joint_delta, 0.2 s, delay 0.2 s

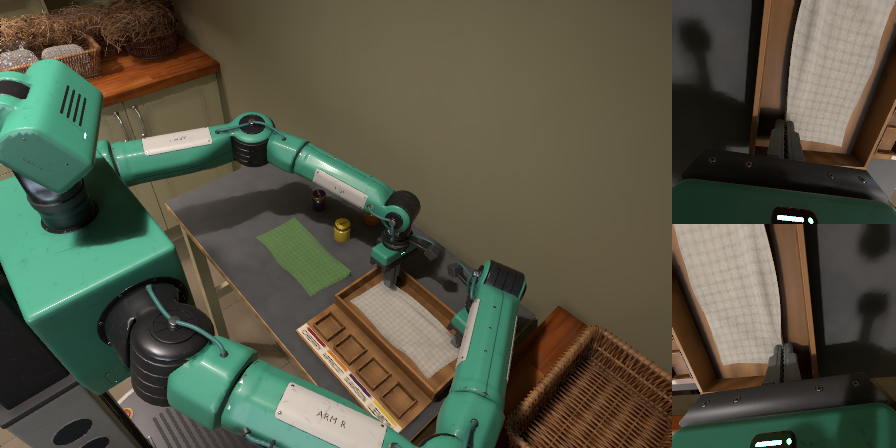R joints 74 65 -77 91 -89 91 -64, 577 -445 25, -10 10 -99, 100 -1 -10, 2. L joints 92 -16 -103 55 -74 76 -22, 578 -237 27, -9 -10 -99, -100 1 9, 3. Torso joints 575. Base. Camera 40 -624 863, 48 52 -71, 76 -65 3

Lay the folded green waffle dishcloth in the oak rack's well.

R500500500500501500500520 L502502499506497496503519 B500500500
